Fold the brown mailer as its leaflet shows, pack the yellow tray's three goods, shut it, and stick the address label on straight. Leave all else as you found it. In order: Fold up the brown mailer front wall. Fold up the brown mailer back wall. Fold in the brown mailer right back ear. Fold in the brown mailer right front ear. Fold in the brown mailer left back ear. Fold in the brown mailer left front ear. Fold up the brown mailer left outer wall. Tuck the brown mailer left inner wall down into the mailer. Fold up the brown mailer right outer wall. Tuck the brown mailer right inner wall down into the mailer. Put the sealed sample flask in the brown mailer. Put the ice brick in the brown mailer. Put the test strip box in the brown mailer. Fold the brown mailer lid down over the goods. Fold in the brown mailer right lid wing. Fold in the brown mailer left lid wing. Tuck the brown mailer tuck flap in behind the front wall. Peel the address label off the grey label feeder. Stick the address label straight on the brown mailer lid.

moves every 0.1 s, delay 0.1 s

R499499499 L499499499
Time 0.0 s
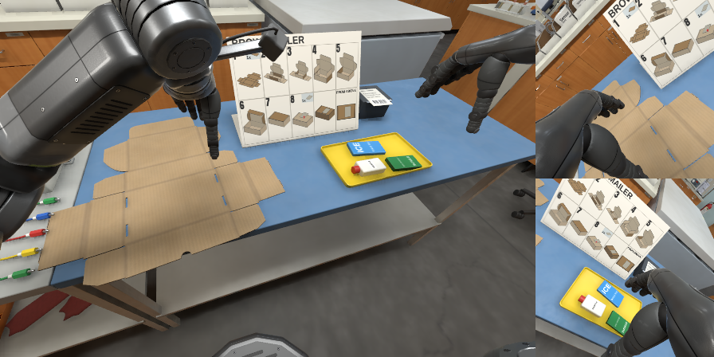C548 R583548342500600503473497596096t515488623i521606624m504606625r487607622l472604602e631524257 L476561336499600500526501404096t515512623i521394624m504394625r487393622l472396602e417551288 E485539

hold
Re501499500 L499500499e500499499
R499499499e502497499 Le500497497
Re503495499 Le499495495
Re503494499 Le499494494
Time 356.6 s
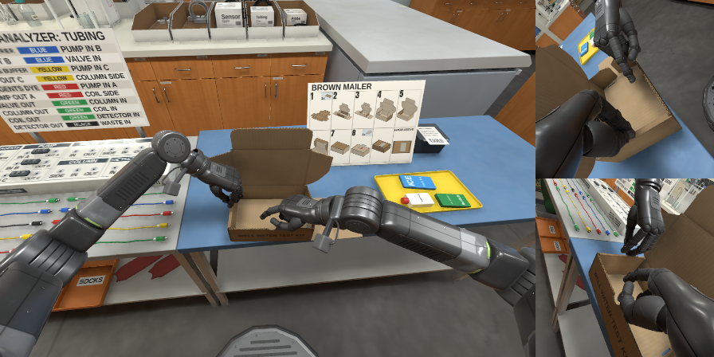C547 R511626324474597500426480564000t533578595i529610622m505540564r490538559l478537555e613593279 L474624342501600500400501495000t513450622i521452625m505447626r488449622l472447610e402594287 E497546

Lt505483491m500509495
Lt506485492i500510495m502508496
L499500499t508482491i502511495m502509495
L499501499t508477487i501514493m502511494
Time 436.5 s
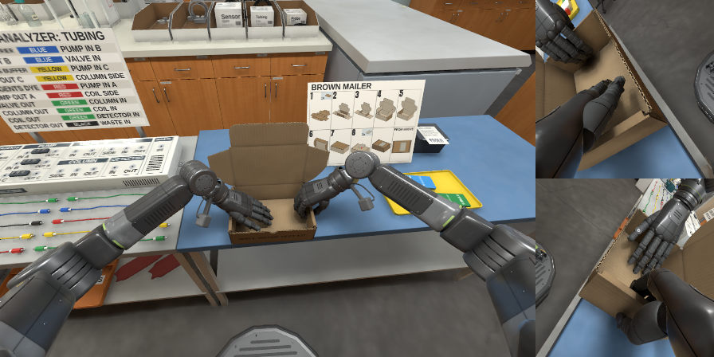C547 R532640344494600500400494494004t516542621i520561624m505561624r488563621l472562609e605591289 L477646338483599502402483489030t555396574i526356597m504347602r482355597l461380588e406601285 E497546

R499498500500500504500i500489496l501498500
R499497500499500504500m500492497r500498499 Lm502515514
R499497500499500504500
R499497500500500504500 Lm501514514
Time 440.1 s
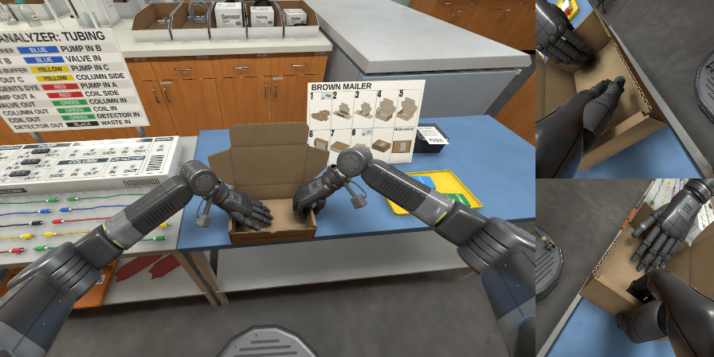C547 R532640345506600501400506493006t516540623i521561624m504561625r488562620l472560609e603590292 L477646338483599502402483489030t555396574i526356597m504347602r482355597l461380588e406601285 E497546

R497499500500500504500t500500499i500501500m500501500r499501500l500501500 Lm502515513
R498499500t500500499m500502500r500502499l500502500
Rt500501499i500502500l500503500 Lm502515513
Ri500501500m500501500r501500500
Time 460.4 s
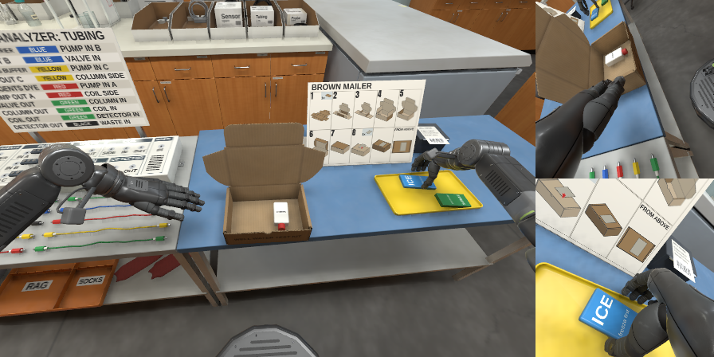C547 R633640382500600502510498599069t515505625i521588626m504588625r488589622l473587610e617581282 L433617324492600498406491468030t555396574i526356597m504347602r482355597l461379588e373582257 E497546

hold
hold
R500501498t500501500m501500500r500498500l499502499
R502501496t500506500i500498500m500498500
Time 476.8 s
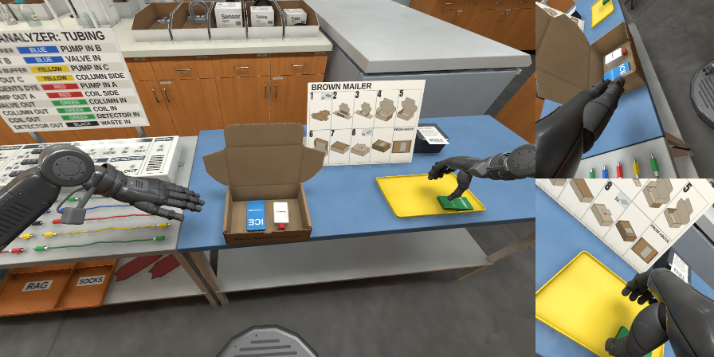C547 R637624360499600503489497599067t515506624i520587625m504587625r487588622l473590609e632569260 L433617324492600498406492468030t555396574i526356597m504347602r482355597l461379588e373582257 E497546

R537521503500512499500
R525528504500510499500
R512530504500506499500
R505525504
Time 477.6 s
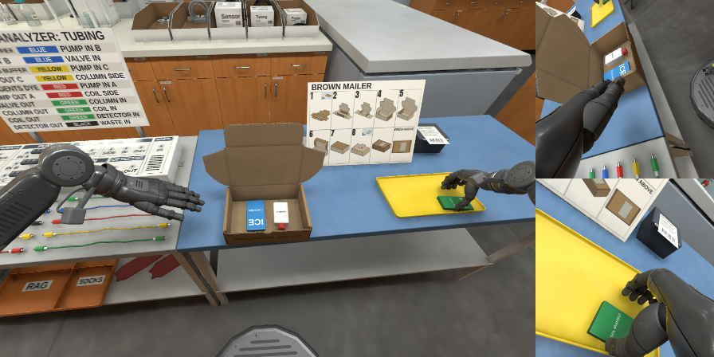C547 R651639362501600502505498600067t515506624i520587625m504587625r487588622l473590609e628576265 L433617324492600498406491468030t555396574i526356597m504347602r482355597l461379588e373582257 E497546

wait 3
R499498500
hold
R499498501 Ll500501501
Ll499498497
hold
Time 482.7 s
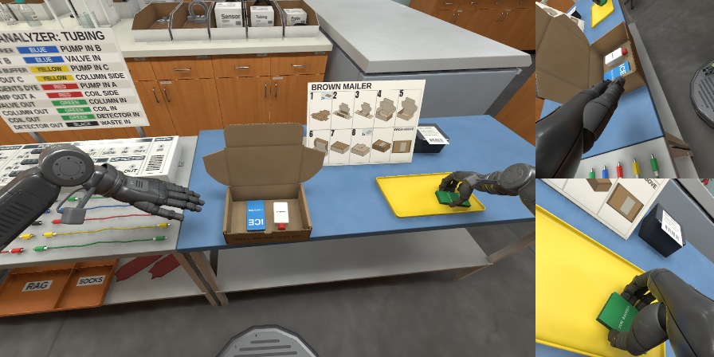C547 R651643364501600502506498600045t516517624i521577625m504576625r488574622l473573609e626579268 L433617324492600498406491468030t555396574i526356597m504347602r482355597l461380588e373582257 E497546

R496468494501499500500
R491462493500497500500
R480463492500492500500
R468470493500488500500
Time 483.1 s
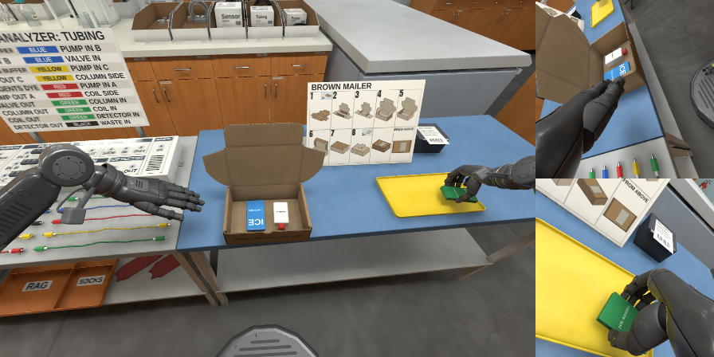C547 R650633362501600503504497600045t516517624i521577625m504576625r488574622l473573609e630574264 L433617324492600498406491468030t555396574i526356597m504347602r482355597l461380588e373582257 E497546

R459479493500486500500
R456484494500488501500
R454488495500489501500e504489494
R454490495500490500500
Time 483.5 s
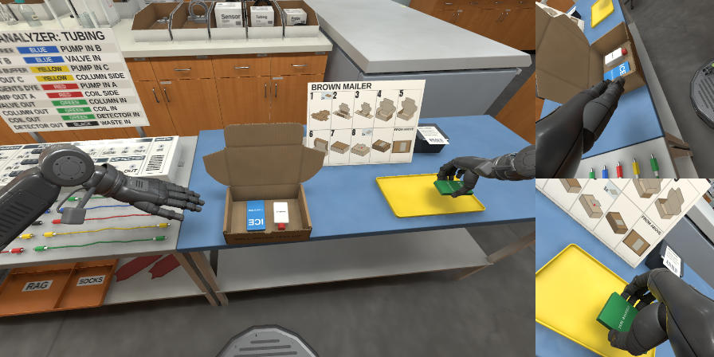C547 R634623359500600503486497599045t516517624i521577625m504576625r488574622l473573609e633567258 L433617324492600498406491468030t555396574i526356597m504347602r482355597l461380588e373582258 E497546

R454491495500490500500
R454492494500491500500
R453493493499491501500
R453493492499490501500
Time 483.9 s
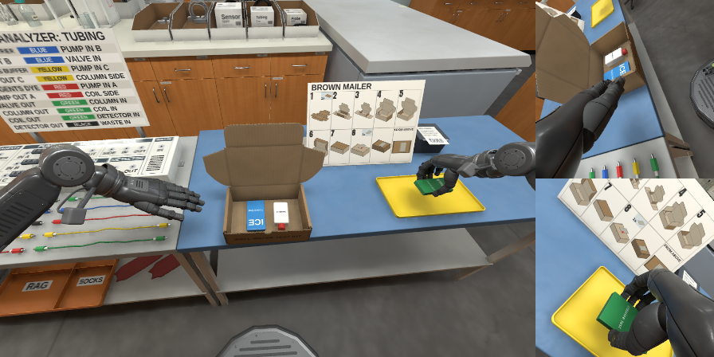C547 R618620358500600503475497597045t515517624i521577625m504576625r488574622l473573609e634566258 L433617324492600498406491468030t555396574i526356597m504347602r482355597l461380588e373582258 E497546

R453493493500489501500
R454494494500488500500
R456495493500486500500
R459495491500484500500t499518497i501490499r500498500
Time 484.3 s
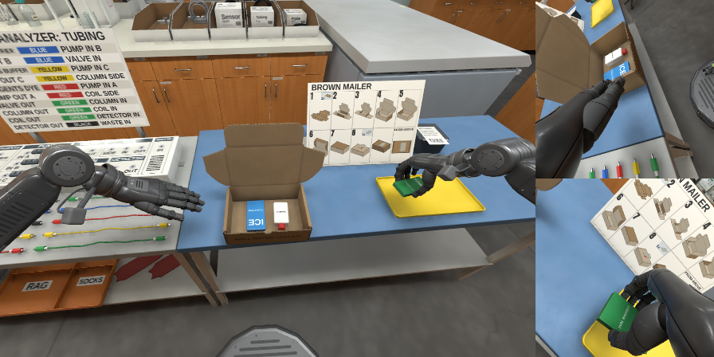C547 R598618354500600503459498591045t515517624i521577625m504576625r488574622l473573609e633568260 L433617324492600498406492468030t555396574i526356597m504347602r482355597l461379588e373582258 E497546

R462495488500482500500
R463495487500481501500
R462496487500481501500
R461497487500481500500
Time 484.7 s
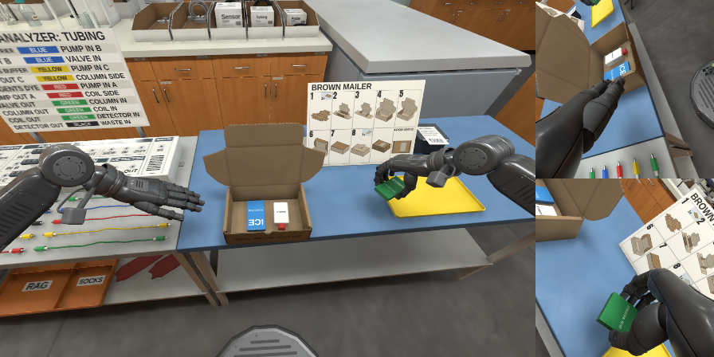C547 R584617351499600503441497581045t514517624i522577626m504576625r488575622l473573609e632570262 L433617324492600498406492468030t555396574i526356597m504347602r482355597l461379588e373582258 E497546

R461497487500482500500
R461497487500482500500
R462497489500481500500
R463498490499481500500
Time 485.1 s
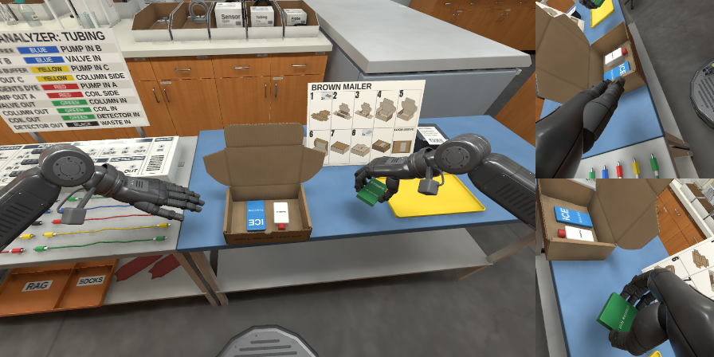C547 R567616345499600502421497561045t514517624i522577626m504576625r488575622l473573609e628576268 L433617324492600498406492468030t555396574i526356597m504347602r482355597l461379588e373582257 E497546

R463498492499481500500
R462499493500482501500 Ll500501501
R459498496500484501500t501518496m499495499r500496499 Ll500498497
R456498497500486500500e478511528
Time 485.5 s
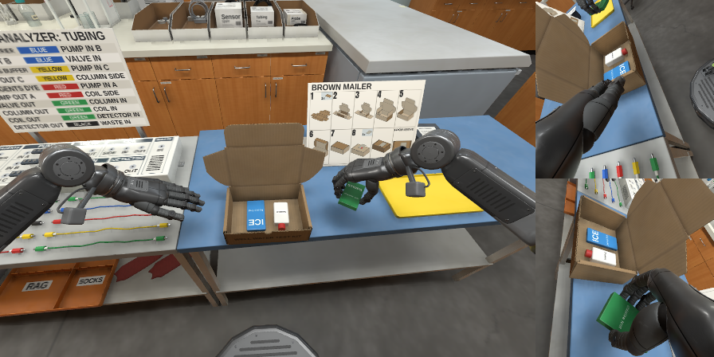C547 R553615342498600502408497539045t514517624i522577626m504576625r488575622l473573609e621581277 L433617324492600498406492468030t555396574i526356597m504347602r482355597l461380589e373582257 E497546

R454499497500487500500
R453499497500488500500
R453500497500489500500
R454500498500489500500 Ll499498497
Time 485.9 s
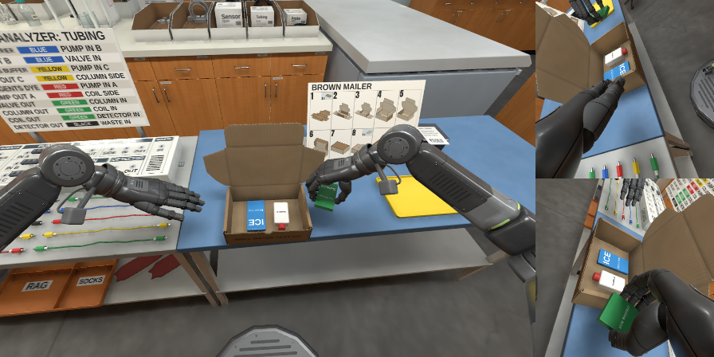C547 R534615341498600501403498522045t515517624i522577626m503576625r488574622l473573609e611585288 L433617324492600498406492468030t555396574i526356597m504347602r482355597l461379588e373582257 E497546

R455501497500488501500
R455501497500488501500
R454500497501488501500
R454500497501487500500
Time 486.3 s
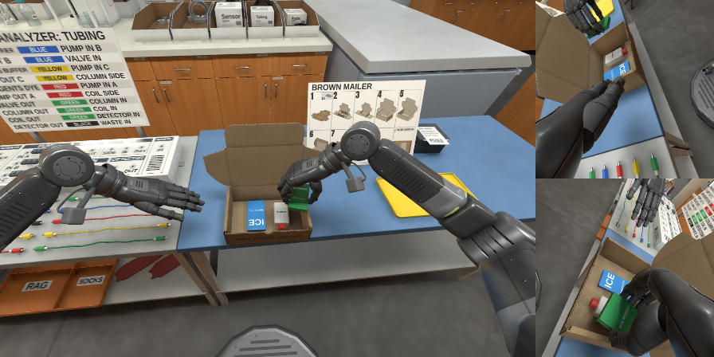C547 R516616340497600500400497506045t515517624i522577626m503576625r488574622l473573609e597589298 L433617324492600498406492468030t555396574i526356597m504347602r482355597l461380588e373582257 E497546

R454500497500486500500t502518497i499490498r500497499
R455504498500486500500
R459512501500490500500
R466523504501495500500
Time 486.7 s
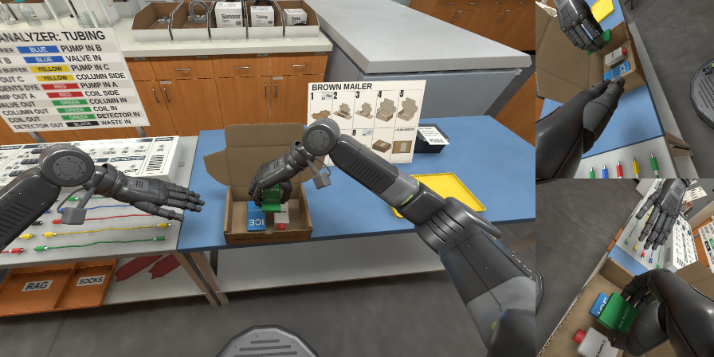C547 R498617340498600500401498488045t516517624i521577625m503576625r487574621l473573609e582590305 L433617324492600498406492468030t555396574i526356597m504347602r482355597l461380588e374582257 E497546

R479534504
R491540503
R499537502500500501500
R501528500
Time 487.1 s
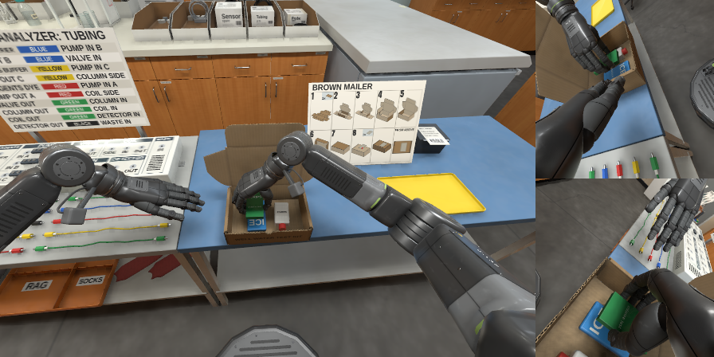C547 R491631341498600500401498485045t516517624i521577625m503576625r487574621l473573609e576595304 L433617324492600497406492468030t555396574i526356597m504347602r482355597l461380588e374582257 E497546

R501515499
R501505499t499518497m501496499r500498500
hold
hold
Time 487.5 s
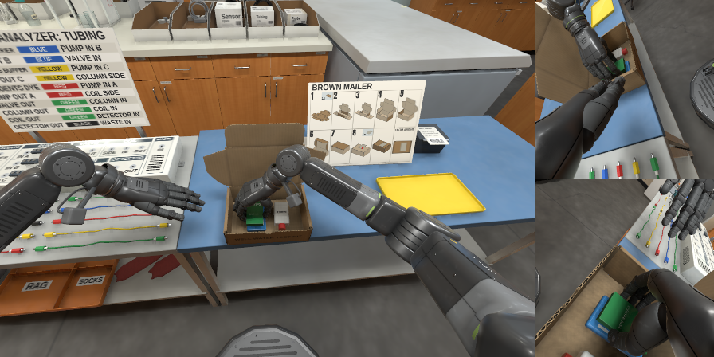C547 R490637341497600500401497485045t515517624i521577625m504576625r487574621l473573609e576597303 L433617324492600498406492468030t555396574i526356597m504347602r482355597l461380588e374582257 E497546

hold
R501499499
hold
R502499498
hold
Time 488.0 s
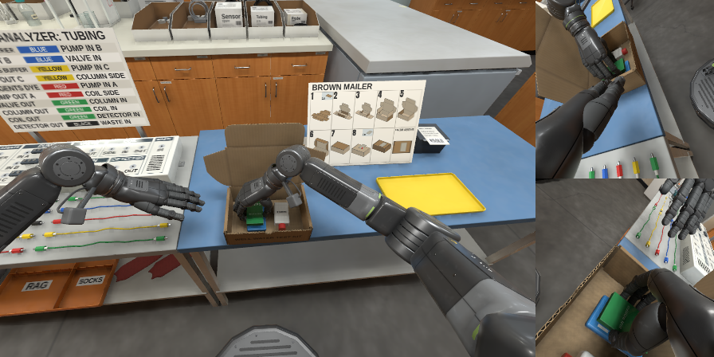C547 R490637341497600500401497485045t515517624i521577625m504576625r487575622l473573609e576597303 L433617324492600497406492468030t555396574i526356597m504347602r482355597l461379588e374582257 E497546

R502499499
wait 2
R501500499
R502502500
R503504500
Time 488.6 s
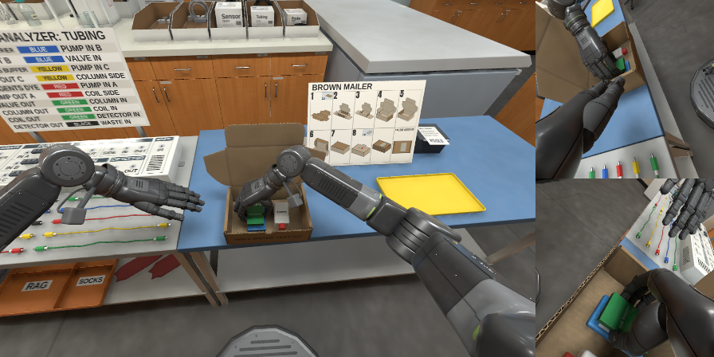C547 R491637341497600500401497485045t515517624i521577625m504576625r487575622l473573609e576597303 L433617324492600497406492468030t555396574i526356597m504347602r482355597l461379588e374582257 E497546

R502505499
R501504498
R500503498 Ll500501501
R500502499 Ll500498497
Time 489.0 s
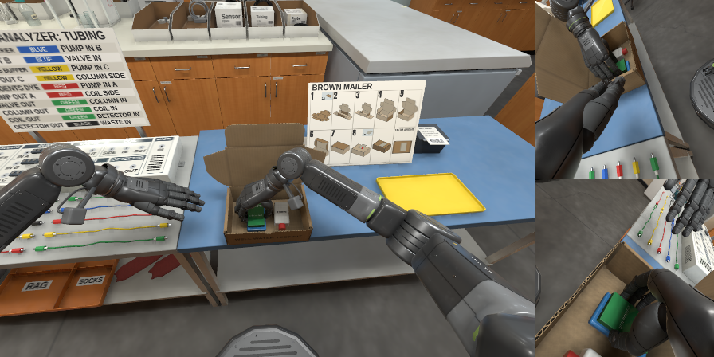C547 R491639341497600500401497485045t515517624i521577625m504576625r487575622l473573609e576598302 L433617324492600497406492468030t555396574i526356597m504347602r482355597l461379588e374582257 E497546

R501502499
hold
R502501499
R501502499t502518497
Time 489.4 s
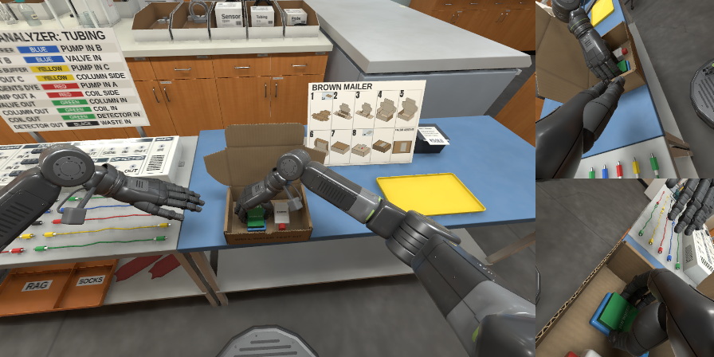C547 R491640341497600500401497485045t515517624i521577625m504576625r487575622l473573609e576598302 L433617324492600498406492468030t555396574i526356597m504347602r482355597l461379588e374582257 E497546

R501499499
Ll499498497
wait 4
Rt501516497i500491499
Rt500507499i500496500m500498500r500499500
Rt500499500i500501500m500501500r500501500
Rt500499500l500501500
Rt500499500i500502500m500502500r500502500l500502500
Rt500498500i500502500m500502500r500503500l500504500
Rt500496500i500504500m500504500r500504500l500505500
Rt500493500i500507500m500507500r500509500l500512500
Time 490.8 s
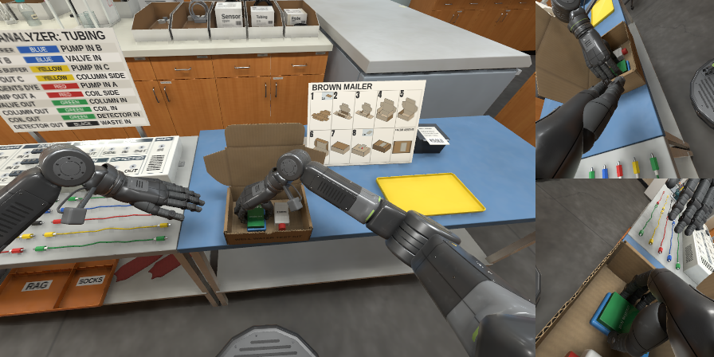C547 R491640341497600500401497485050t515514624i521579625m504578625r487577622l473575609e576598302 L433617324492600497406492468030t555396574i526356597m504347602r482355597l461380588e374582257 E497546

Ri500505500l500509500
Rm500504500
Rt500499500l500502500
Rl500502500
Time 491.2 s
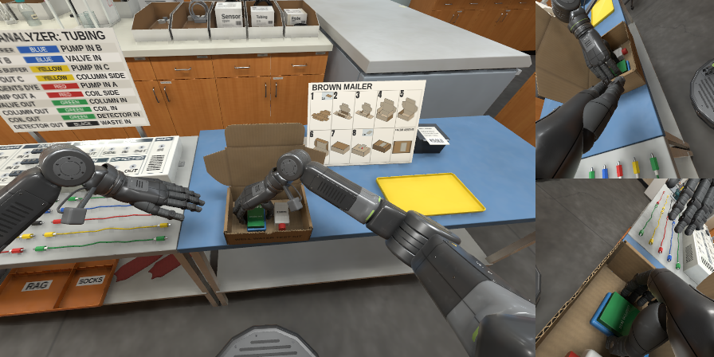C547 R491640341497600500401497485063t515508624i521585625m504585625r487585622l473587609e576598302 L433617324492600497406492468030t555396574i526356597m504347602r482355597l461379588e374582257 E497546

Rl500502500
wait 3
R501491499
R501482499
R501470500500501500500
R502463501500502501500
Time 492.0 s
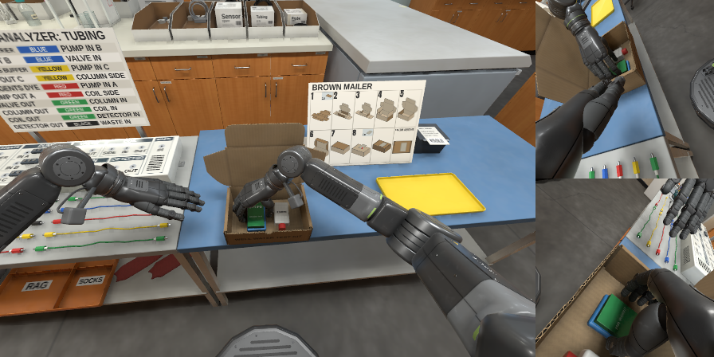C547 R491634341497600500401497486063t515508624i521585625m504585625r487586622l473588609e576596303 L433617324492600497406492468030t555396574i526356597m504347602r482355597l461379588e374582257 E497546

R504458499500507502500
R507459496500512503500
R510463494500515504500
R510467495501515505500
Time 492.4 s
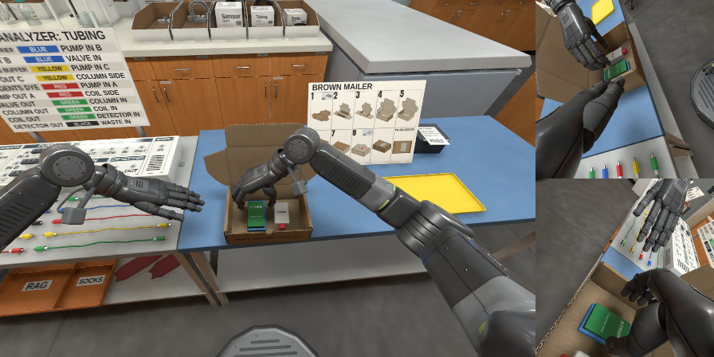C547 R493619340494600501400494499063t515508624i521585625m504585625r487586622l473588609e582592304 L433617324492600497406492468030t555396574i526356597m504347602r482355597l460379588e374582257 E497546

R509473497501516505500 Ll500501501
R507477499501517505500 Ll500498497
R507480500501517504500
R507480500502516504500
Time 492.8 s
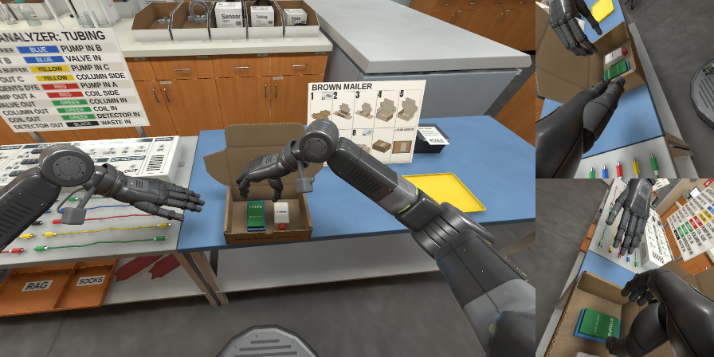C547 R496609340488599504403487521063t515508624i521585625m504585625r487586622l473588609e587592301 L433617324492600497406492468030t555396574i526356597m504347602r482355597l461380589e373582257 E497546

R507480501502516504500
R507481501502517504500t500501500
R507482501502517504500
R507482501502517504500
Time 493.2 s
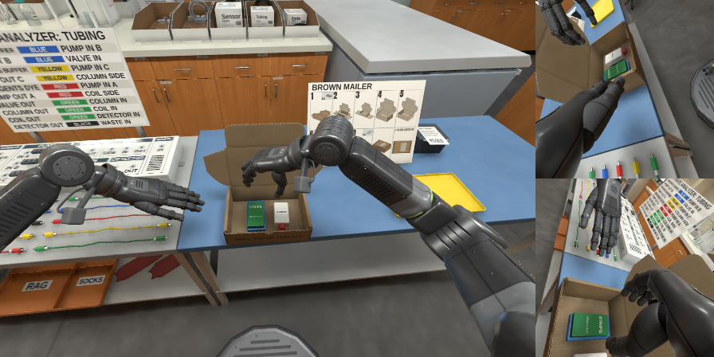C547 R498602341484598510411481542062t515508624i521585625m504585625r487586622l473588609e591592300 L433617324492600497406492468030t555396574i526356597m504347602r482355597l461379588e373582257 E497546

R506481502502516505500
R506481502502516504500i500499500m500499500l500499500
R507481502502517504500
R506480502502517504500t500501500r500499500
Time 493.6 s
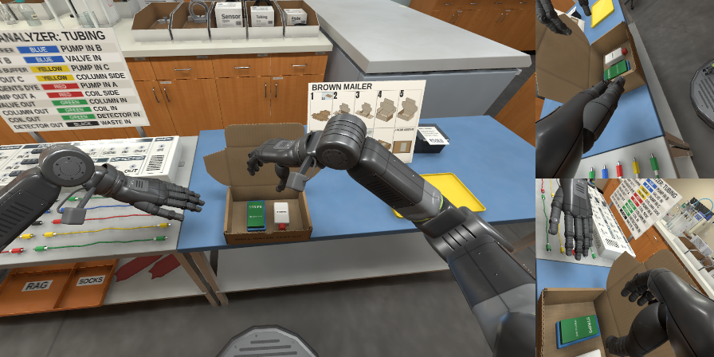C547 R500595342481597517424475560062t515508624i521585625m504585625r487586622l473587609e592591300 L433617324492600497406492468030t555396574i526356597m504347602r482355597l461379588e373582257 E497546

R505480502503517504500
R505480503503516503500t500502500
R506479505504516503500t500501500
R506477507504517502500t500501500
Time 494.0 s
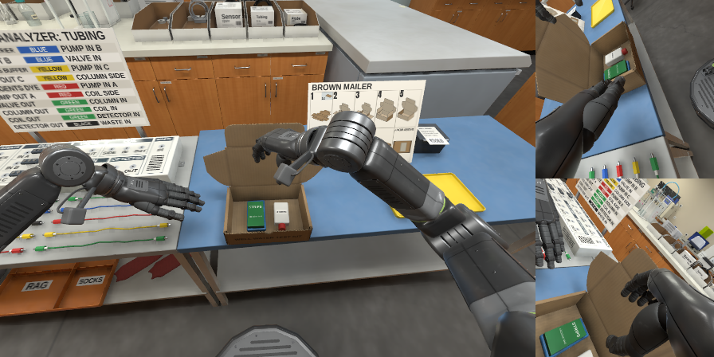C547 R502587344481595525441469575060t515510624i521584625m504584625r487585622l473587609e590591301 L433617324492600498406492468030t555396574i526356597m504347602r482355597l461379588e373582257 E497546

R505476508504517502500i500499500
R504476509504517502500t500501500r500499500l500499500
R503479511505516502500m500499500
R503481512505516502500m500499500
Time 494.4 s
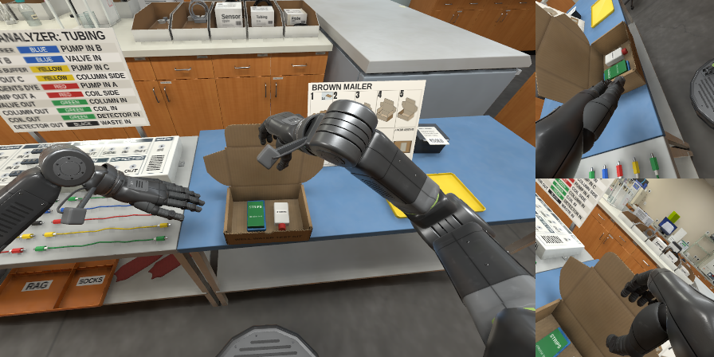C547 R503578348485593534461463584059t515510624i521584625m504584625r487584622l473586609e584587306 L433617324492600498406492468030t555396574i526356597m504347602r482355597l461379588e373582257 E497546

R503484513504517502500 Ll500501501
R503486515504517502500 Ll499498497
R500489521504516501500e483488511
R499492527503516500500
